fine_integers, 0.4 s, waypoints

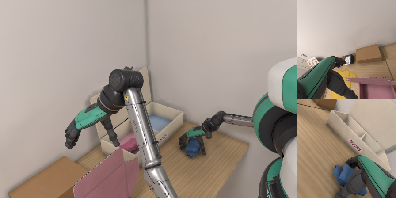R 274 -586 15, 0 0 -100, 96 -27 0, 96, tips 15 -9 124, 21 102 126, 3 102 125, -12 103 122, -28 100 105. L 548 -95 430, 0 0 -100, -100 0 0, 96, tips 15 12 123, 21 -106 124, 4 -106 125, -13 -107 122, -28 -104 102. Base. Camera 300 486 913, 14 -85 -50, -99 -15 -3
27358,-58640,1542,-25049,-18921,-29,9557,1475,-862,12409,2144,10171,12550,349,10220,12537,-1244,10257,12169,-2756,10012,10458,54799,-9529,42995,22209,-22206,-36,9600,1506,1198,12309,2110,-10566,12423,398,-10620,12530,-1254,-10689,12155,-2815,-10439,10221,0,0,0

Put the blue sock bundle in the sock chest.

27350,-58688,1499,-25054,-18920,-31,6992,1489,583,12436,2138,8851,12575,398,8820,12536,-1241,8884,12169,-2769,8521,10914,54814,-9543,42987,22207,-22207,-36,9600,1505,1198,12309,2110,-10566,12423,397,-10620,12530,-1254,-10689,12155,-2815,-10439,10221,5,14,2
